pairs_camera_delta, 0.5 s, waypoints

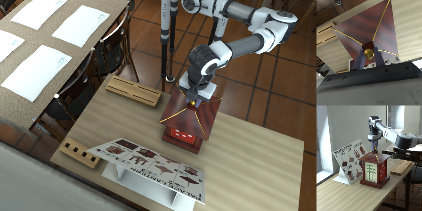R 128 -15 732, 2 49 87, 85 45 -27, 27. Base. Camera 929, -3 -48 -88

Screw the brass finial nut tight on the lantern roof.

position x=+0 y=-1 z=-2 rotation rx=-0.1 ry=-1.0 rz=-1.8 grip=+15 | base forward=+0 left=+0 turn_left=+0.0
